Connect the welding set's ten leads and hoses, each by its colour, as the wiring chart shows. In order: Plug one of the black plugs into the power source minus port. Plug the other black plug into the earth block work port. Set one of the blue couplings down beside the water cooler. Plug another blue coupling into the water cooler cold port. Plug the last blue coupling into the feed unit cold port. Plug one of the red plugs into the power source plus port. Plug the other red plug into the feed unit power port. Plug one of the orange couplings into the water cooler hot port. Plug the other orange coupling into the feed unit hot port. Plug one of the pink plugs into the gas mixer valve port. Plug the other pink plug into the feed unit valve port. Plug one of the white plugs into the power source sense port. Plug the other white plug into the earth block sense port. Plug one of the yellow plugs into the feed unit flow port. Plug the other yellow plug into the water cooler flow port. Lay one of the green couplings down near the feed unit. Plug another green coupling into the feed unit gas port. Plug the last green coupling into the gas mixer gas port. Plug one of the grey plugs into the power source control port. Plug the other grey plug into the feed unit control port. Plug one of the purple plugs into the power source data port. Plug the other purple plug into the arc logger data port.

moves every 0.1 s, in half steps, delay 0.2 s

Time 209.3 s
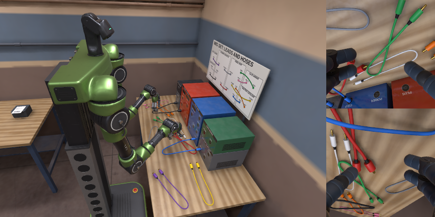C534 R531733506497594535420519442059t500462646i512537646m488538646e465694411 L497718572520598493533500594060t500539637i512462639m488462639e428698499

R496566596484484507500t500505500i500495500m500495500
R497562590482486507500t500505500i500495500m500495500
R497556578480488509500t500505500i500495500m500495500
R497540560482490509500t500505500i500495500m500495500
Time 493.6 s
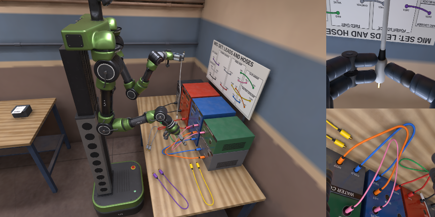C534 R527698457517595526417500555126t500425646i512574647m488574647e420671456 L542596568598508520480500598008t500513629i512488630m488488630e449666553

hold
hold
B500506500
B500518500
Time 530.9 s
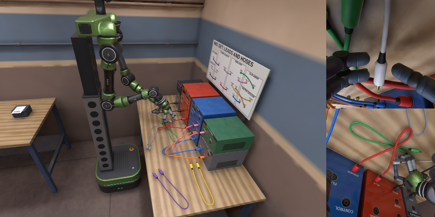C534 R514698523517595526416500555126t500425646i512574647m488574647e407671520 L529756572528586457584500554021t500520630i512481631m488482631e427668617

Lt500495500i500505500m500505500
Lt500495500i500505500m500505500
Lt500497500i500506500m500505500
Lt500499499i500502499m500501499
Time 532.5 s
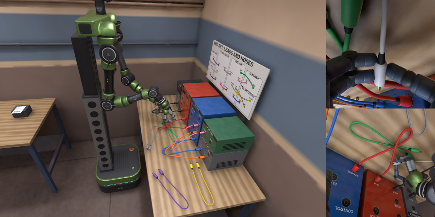C534 R514698523517595526416500555126t500425646i512574647m488574647e407671520 L529755572528586457584500554009t500513629i512488631m488487630e427669617

L503454522506478506500
L503448526508476506500
L505450530508474508500
L505454532506472508500i500504498
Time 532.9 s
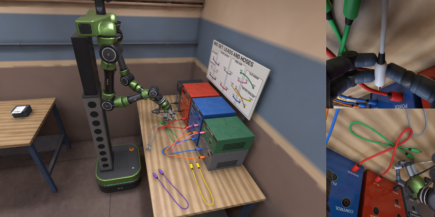C534 R514698523517595526416500555126t500425646i512574647m488574647e407671520 L530749576529588463578500563009t500513629i512488631m488487630e425669618

L508462534506470510500
L508470536504470510500
L510476538504470508500
L510478538504470508500
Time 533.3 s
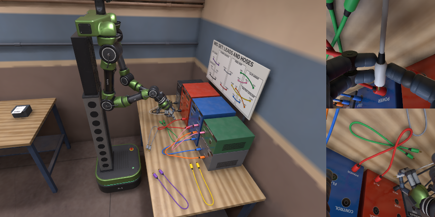C534 R514698523517595526416500555126t500425646i512574647m488574647e407671520 L531743581530591471567501574009t500513629i512488631m488487630e426669618

L510480538502470508500
L508480540502470510500
L508480540502472510500
L508480538502472510500
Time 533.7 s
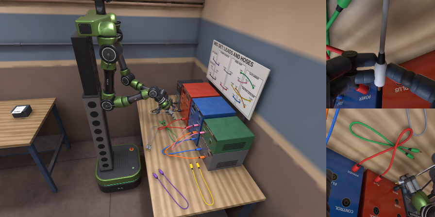C534 R514698523517595526416500555126t500425646i512574647m488574647e407671520 L533740587530593477554503584009t500513629i512488631m488487630e428668617

L508482538500472508500
L508482538500470508500
L510482538500470508500
L510482538500470510500
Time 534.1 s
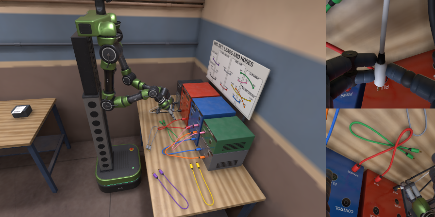C534 R514698523517595526416500555126t500425646i512574647m488574647e407671520 L534737593529594483539505592009t500513629i512488631m488487630e431667617

L512484537500470510500
L514484537498470508500
L516490537498470508500
L518494539498472508500
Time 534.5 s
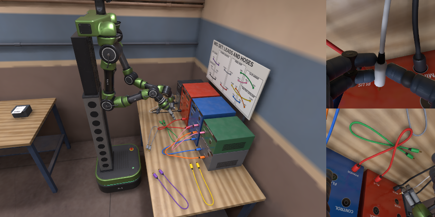C534 R514698523517595526416500555126t500425646i512574647m488574647e407671520 L536734599527595487523507597009t500513629i512488631m488487630e436665616

L522498539498472508500
L524502539498470508500
L526504537498470506500
L526504537498470506500
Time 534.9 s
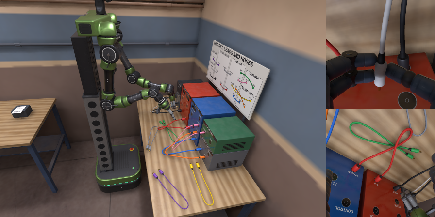C534 R514698523517595526416500555126t500425646i512574647m488574647e407671520 L540734605524596490507508599009t500513629i512488631m488487630e443662616

L524504533498474506500
L521502529498476504500
L517502523498482504500
L511500516498486502500t500496499
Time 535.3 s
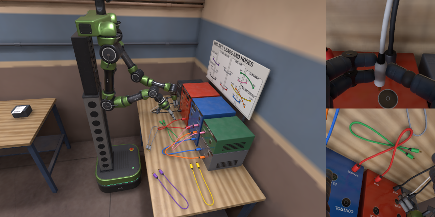C534 R514698523517595526416500555126t500425646i512574647m488574647e407671520 L544735611523597493492510599009t500513629i512488631m488487630e451658617

L504500510
hold
hold
hold
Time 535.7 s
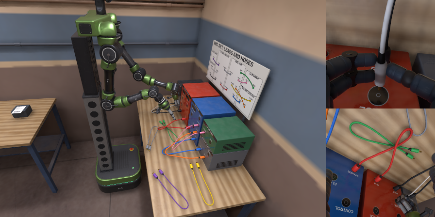C534 R514698523517595526416500555126t500425646i512574647m488574647e407671520 L546736613522597493486510598009t500514629i512488631m488488630e454656617

L504498500500500502500
L508498500498500506500
L514496499498500508500
L514496501498500508500
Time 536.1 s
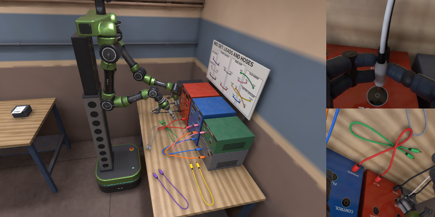C534 R514698523517595526416500555126t500425646i512574647m488574647e407671520 L546736613521598493485510598009t500514629i512488631m488488630e456655617

hold
hold
hold
hold
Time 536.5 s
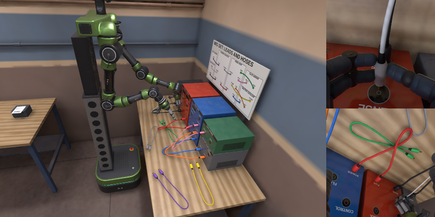C534 R514698523517595526416500555126t500425646i512574647m488574647e407671520 L548735613518598492485510598009t500514629i512488631m488488630e460651616

hold
L498498500
Lt500494497i500505497
L500496500500500502500t500492496i500506497m500506497
hold
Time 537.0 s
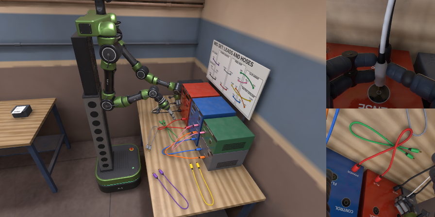C534 R514698523517595526416500555126t500425646i512574647m488574647e407671520 L548735613517598492485510598009t500514629i512488631m488488630e461651616

L500496500i500507497
L500498500i500507496
L500498500500498500500
L502498500
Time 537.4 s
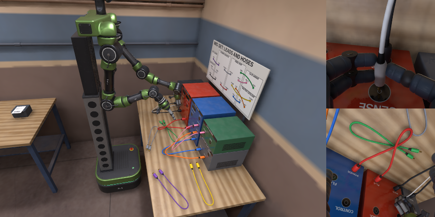C534 R514698523517595526416500555126t500425646i512574647m488574647e407671520 L548735613517598492485510598008t500513629i512488631m488488630e462650616

hold
L502498502
L500498502
L500498502
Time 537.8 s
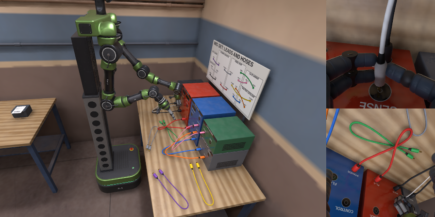C534 R514698523517595526416500555126t500425646i512574647m488574647e407671520 L549735613517598493484510598008t500513629i512488630m488488630e463649616

L502498502
hold
L504498502
L504498502
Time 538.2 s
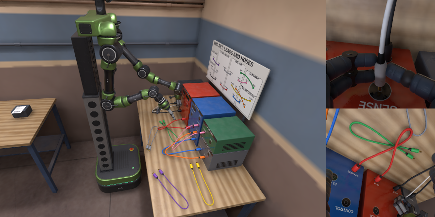C534 R514698523517595526416500555126t500425646i512574647m488574647e407671520 L550735613517598493484510598008t500513629i512488630m488488630e464648616

L504498502
L504498500
L504498502
L506498502
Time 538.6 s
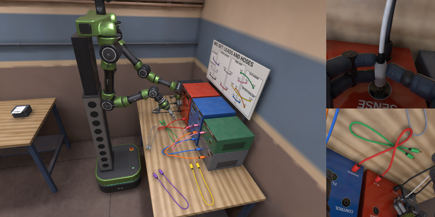C534 R514698523517595526416500555126t500425646i512574647m488574647e407671520 L550735613517598493484510598008t500513629i512488630m488488630e465647615

hold
L506496502
L498498500
hold
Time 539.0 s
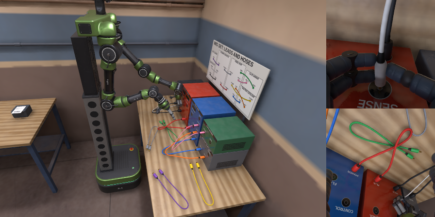C534 R514698523517595526416500555126t500425646i512574647m488574647e407671520 L551735613516598493484510598008t500513629i512488630m488488630e466646615

L496498500
hold
hold
hold
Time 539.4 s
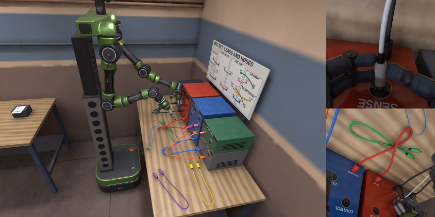C534 R514698523517595526416500555126t500425646i512574647m488574647e407671520 L551735613517598493484510598008t500513629i512488630m488488630e465647615

Lt500490494i500508496m500507497
L498498502t500485490i500512493m500512494
L500498502500502500500t500484488i500513492
L502498502t500484489i500514492m500513493
L502496502t500485490
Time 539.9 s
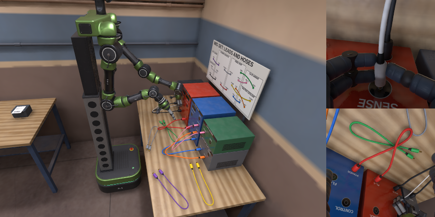C534 R514698523517595526416500555126t500425646i512574647m488574647e407671520 L551735613517598493484510598007t500512628i512488630m488488630e465647615

L504496504t500486491
L504496504500502500500
L506496504
L506498504
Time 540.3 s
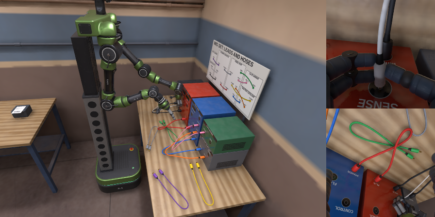C534 R514698523517595526416500555126t500425646i512574647m488574647e407671520 L551735613517598492485510598007t500512628i512488630m488488630e466646615

L506496504
L506496504
hold
L508496504
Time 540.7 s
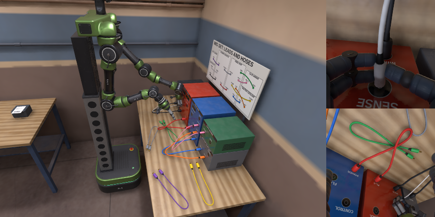C534 R514698523517595526416500555126t500425646i512574647m488574647e407671520 L552735613516598492485510598007t500512628i512488630m488488630e467645615

L508496504
L510496504
hold
L512494503
